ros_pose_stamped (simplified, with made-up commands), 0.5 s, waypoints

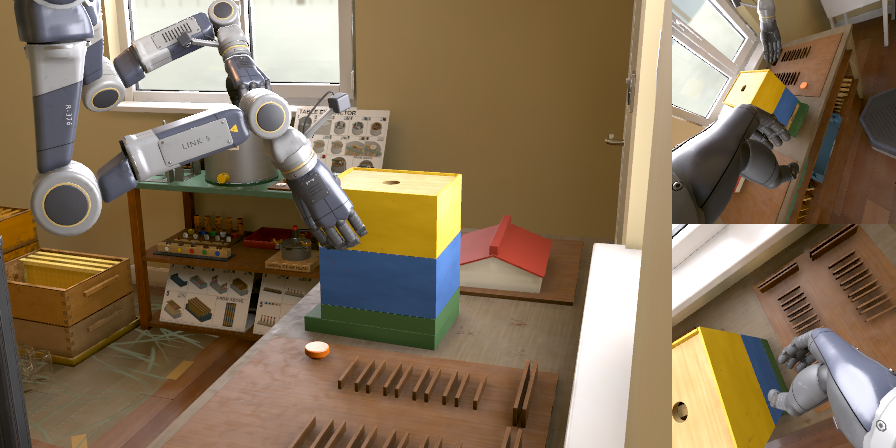R 496 -143 253, 49 64 -59, 23 -75 -63, 40, tips 15 19 124, 21 74 126, 4 74 125, -13 75 121, -27 77 109. L 401 314 349, 0 -1 -100, -23 97 -1, 33, tips 15 -23 125, 21 -71 125, 4 -71 125, -12 -71 121, -27 -73 109. Base. Camera 159 -1316 605, 25 93 -28, 96 -26 -2
right_pose: {position: {x: 0.4960, y: -0.1430, z: 0.2531}, orientation: {x: -0.891, y: -0.015, z: -0.280, w: 0.356}}
right_gripper: {position: 0.0399}
right_thumb: {thumb_x: 0.0148, thumb_y: 0.0190, thumb_z: 0.1240}
right_index: {index_x: 0.0207, index_y: 0.0740, index_z: 0.1258}
right_middle: {middle_x: 0.0040, middle_y: 0.0740, middle_z: 0.1253}
right_ring: {ring_x: -0.0125, ring_y: 0.0749, ring_z: 0.1214}
right_little: {little_x: -0.0274, little_y: 0.0770, little_z: 0.1094}
left_pose: {position: {x: 0.4009, y: 0.3143, z: 0.3488}, orientation: {x: -0.115, y: 0.993, z: -0.003, w: 0.002}}
left_gripper: {position: 0.0328}
left_thumb: {thumb_x: 0.0149, thumb_y: -0.0231, thumb_z: 0.1247}
left_index: {index_x: 0.0210, index_y: -0.0707, index_z: 0.1254}
left_middle: {middle_x: 0.0039, middle_y: -0.0712, middle_z: 0.1255}
left_ring: {ring_x: -0.0122, ring_y: -0.0714, ring_z: 0.1214}
left_little: {little_x: -0.0273, little_y: -0.0729, little_z: 0.1094}
base: {forward: 0.0000, left: 0.0000, turn_left: 0.000}

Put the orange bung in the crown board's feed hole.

right_pose: {position: {x: 0.4730, y: -0.1449, z: 0.2118}, orientation: {x: -0.902, y: -0.271, z: -0.208, w: 0.264}}
right_gripper: {position: 0.0404}
right_thumb: {thumb_x: 0.0148, thumb_y: 0.0189, thumb_z: 0.1241}
right_middle: {middle_x: 0.0040, middle_y: 0.0737, middle_z: 0.1246}
right_ring: {ring_x: -0.0125, ring_y: 0.0746, ring_z: 0.1211}
right_little: {little_x: -0.0275, little_y: 0.0772, little_z: 0.1094}
left_pose: {position: {x: 0.4010, y: 0.3144, z: 0.3487}, orientation: {x: -0.115, y: 0.993, z: -0.003, w: 0.001}}
left_gripper: {position: 0.0326}
left_thumb: {thumb_x: 0.0150, thumb_y: -0.0231, thumb_z: 0.1248}
left_index: {index_x: 0.0209, index_y: -0.0708, index_z: 0.1247}
left_middle: {middle_x: 0.0039, middle_y: -0.0713, middle_z: 0.1255}
left_ring: {ring_x: -0.0122, ring_y: -0.0715, ring_z: 0.1214}
left_little: {little_x: -0.0274, little_y: -0.0730, little_z: 0.1094}
base: {forward: 0.0001, left: 0.0002, turn_left: 0.000}
